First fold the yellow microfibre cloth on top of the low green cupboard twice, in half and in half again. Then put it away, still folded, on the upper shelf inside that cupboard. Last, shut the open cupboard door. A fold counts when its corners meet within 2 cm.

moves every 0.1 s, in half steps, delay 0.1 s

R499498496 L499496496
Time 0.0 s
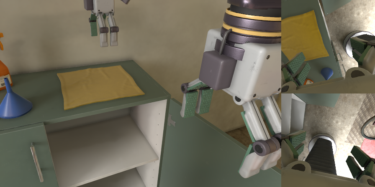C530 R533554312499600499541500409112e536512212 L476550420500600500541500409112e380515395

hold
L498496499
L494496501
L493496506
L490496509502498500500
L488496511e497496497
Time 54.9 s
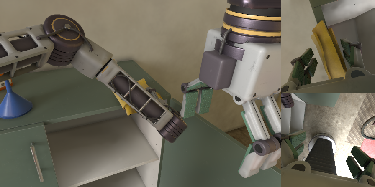C530 R533554312499600499541500409112e536512212 L512615436467518593506598483075e451544391

L503468489
L500466494
L499470496
L500474494502500501487
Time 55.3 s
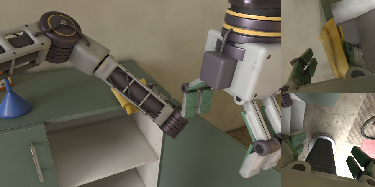C530 R534554312499600499541500409112e536512212 L513610434468518593506598483077e448542392

L500476492502500501500
L501480489502500501476
L502478491
L500474494505500503481
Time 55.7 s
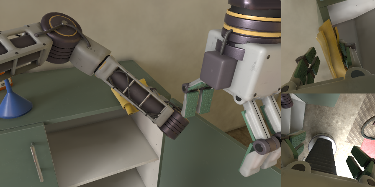C530 R534554312499600499541500409112e536512211 L513612433468520593507598481059e448542393

L502478491
L502478493506500507478
L502476493
L500476494508500506479
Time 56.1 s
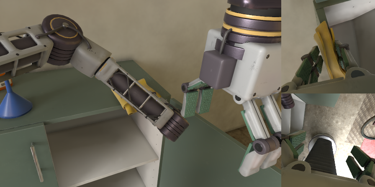C530 R534554312499600499541500409112e536512211 L513614433469521592508598480039e448543392

L500476494
L500476494508500508490
L500476494506500509490
L500480494506500509490
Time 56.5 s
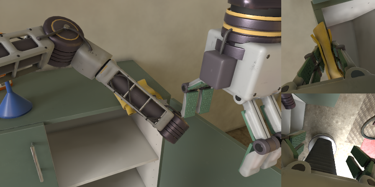C530 R534554312499600499541500409112e536512211 L514615432468521593509598481029e449545392

L500478494506500507490
hold
L500476494
L500474494
hold
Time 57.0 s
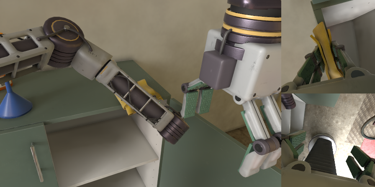C530 R534554312499600499541500409112e536512211 L514615432468520593509598481029e449545392

hold
L500478494504500507511
L502482493504500507521
L503494487504498507500
L504506483501496506500
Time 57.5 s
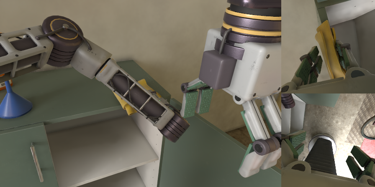C530 R533554312499600499541500409112e536512211 L514613432468519593509598483051e449544392

L501512487499494504500
L501506489499494502500
L498502492500496502500
hold
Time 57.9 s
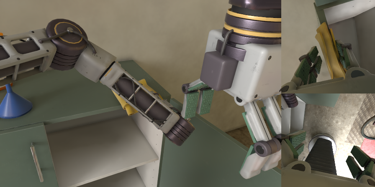C530 R534554312499600499541500409112e536512212 L515614429463518591507598484050e453546390

hold
hold
hold
L497498503500500500508
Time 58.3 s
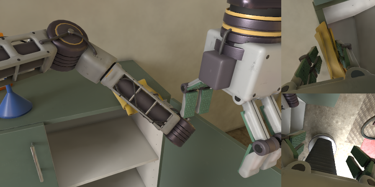C530 R533554312499600499541500409112e536512212 L515614429463517591506599484050e453547389

L494498508
L492496510
L494494510
L495484505
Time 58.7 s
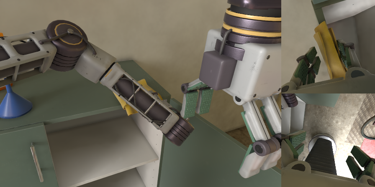C530 R533554312499600499541500409112e536512212 L514614431463517591506598484058e452547390

L498476500500500498494e502490500
L501476496e505488497
L500480494500500500484
L500490492
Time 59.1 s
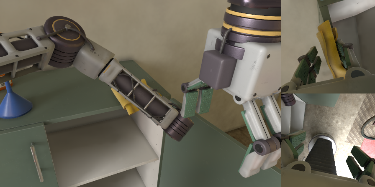C530 R533554312499600499541500409112e536512212 L514611432463518591507598484049e451544391

L500494494500500500488
L500500494
L499502494500500500490
L499504494502500500490
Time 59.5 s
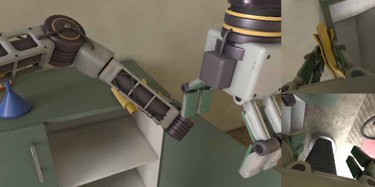C530 R533554312499600499541500409112e536512212 L514611431463518591507598483029e452544390

L500504494502500500490
L501502496
L499502496500500500492
hold
